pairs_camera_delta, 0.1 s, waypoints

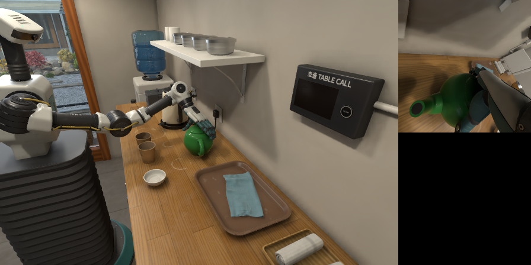R -3 11 1017, -6 94 34, 86 22 -46, 96, tips 10 -33 110, 22 129 109, 4 129 111, -13 129 107, -31 125 84. Camera 555, -1 -89 -46

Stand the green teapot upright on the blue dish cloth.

rotation rx=-0.2 ry=+0.0 rz=-0.2 thumb thumb_x=-9 thumb_y=+20 thumb_z=+11 index index_x=+1 index_y=-13 index_z=+7 middle middle_x=-1 middle_y=-12 middle_z=+5 ring ring_x=-1 ring_y=-14 ring_z=+7 little little_x=+0 little_y=+0 little_z=+0
